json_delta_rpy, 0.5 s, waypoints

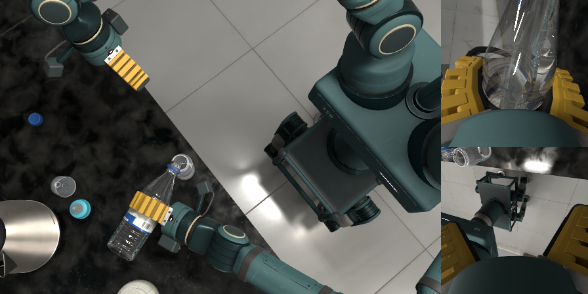R 518 -406 241, -11 35 -93, 16 -92 -36, 87. L 644 -196 120, 40 -88 -26, -13 23 -97, 57. Camera 555 -55 950, -12 -17 -98, -79 62 0

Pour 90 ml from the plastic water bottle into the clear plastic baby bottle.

{"right": {"position": {"x": -0.2, "y": 0.0, "z": 0.1}}, "left": {"position": {"x": 0.1, "y": 0.1, "z": 1.8}, "rotation": {"roll": 0.3, "pitch": -0.8, "yaw": 0.0}, "grip": 0.46}}
